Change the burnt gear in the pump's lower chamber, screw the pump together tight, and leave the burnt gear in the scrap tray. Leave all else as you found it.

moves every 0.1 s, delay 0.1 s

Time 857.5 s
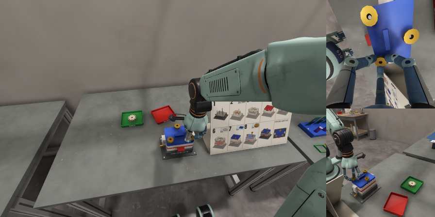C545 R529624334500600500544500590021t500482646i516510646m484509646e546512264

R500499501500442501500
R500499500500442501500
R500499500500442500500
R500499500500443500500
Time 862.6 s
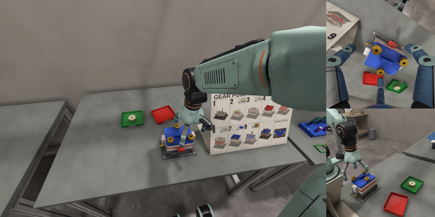C545 R524617337501600500400501497123t500431647i560535647m440535647e546512264

R496500502500543500500
R496500502500543500500
R495500502500543500500
R495500502500543500500
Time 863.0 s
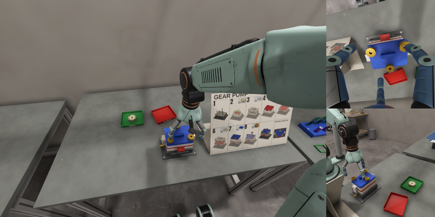C545 R522617337500600500419500559123t500431647i560535647m440535647e545512265

R495500502500543500500
R495500502500543500500
R496500502500542500500
R496500502500542500500
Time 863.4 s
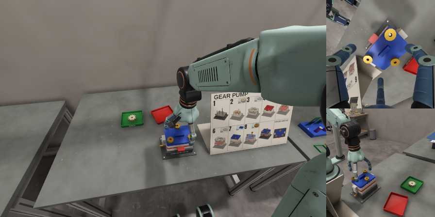C545 R520617338500600500473500596123t500431647i560535647m440535647e545513266

R495500502500543500500
R495500502500543500500
R495500502500543499500
R495500502500543499500
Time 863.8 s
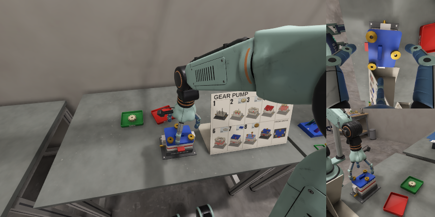C545 R518617339500600499537501593123t500431647i560535647m440535647e544513267

R495501502501543500500
R496502502501542500500
R496506501500542500500
R496511501500536500500
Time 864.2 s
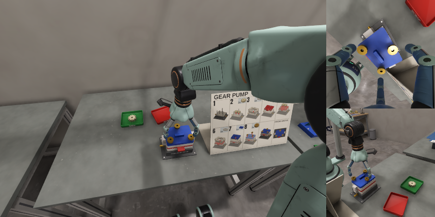C545 R516617340500600500587500550123t500431647i560535647m440534647e543514269

R498518501500522500500
R500522501500507500500
R500521500
R500516499
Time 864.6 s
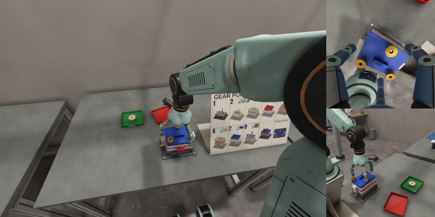C545 R515624341500600500599500517123t500431647i560535647m440535647e542515272

R500508500
R500503500
hold
R500500500
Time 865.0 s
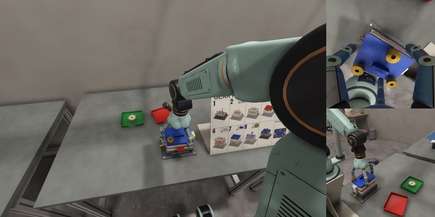C545 R515629340500600500598500517123t500431647i560535647m440535647e541516275

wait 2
Rt500506500i497498500m504498500
hold
Ri497498500m504498500
Ri496498500m504498500
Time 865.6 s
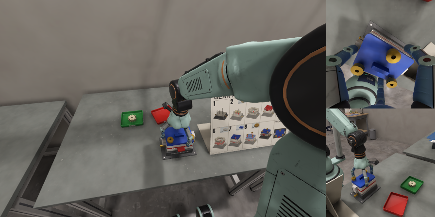C545 R515629340500600500598500518115t500436647i558533647m443533647e541516275

Rm504498500
Rt500501500i496498500m504498500
Rt500502500i496498500m501500500
Rt500503500i496498500
Rt500503500i496498500m499500500
Rt500499500i499500500m501499500
Rt500504500i494496500m508495500
Rt500509500i488493500m514492500
Rt500512500i484491500m517491500
hold
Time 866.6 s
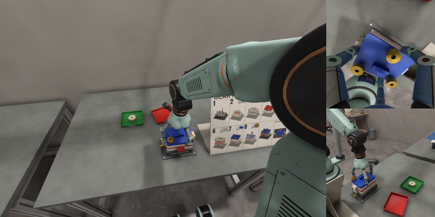C545 R515629340500600500598500518104t500439646i551529647m448530646e541516275

hold
R500497500
R500495500
R500494500
R500495500
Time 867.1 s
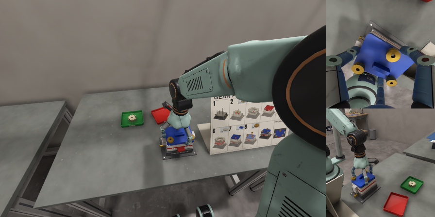C545 R515628340500600500598500518103t500440647i551529647m448529646e541516274

R500496500
hold
hold
hold
R500492500
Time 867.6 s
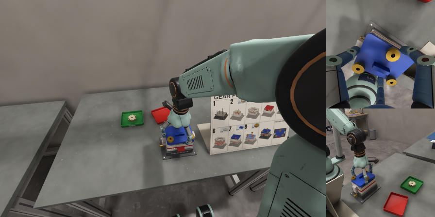C545 R515627340500600500598500518103t500440647i551529647m448529646e541515273

R499484500i484494499
R498477499
R494477497
R481483493
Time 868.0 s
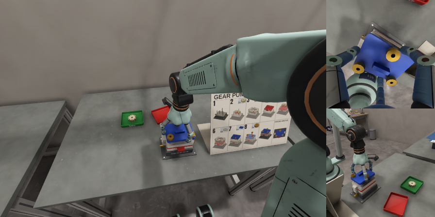C545 R514621340500600500598500518103t500440647i551529647m448529646e542514270

R469493488
R459497485
R454499483500500500500
R452500482m516494500
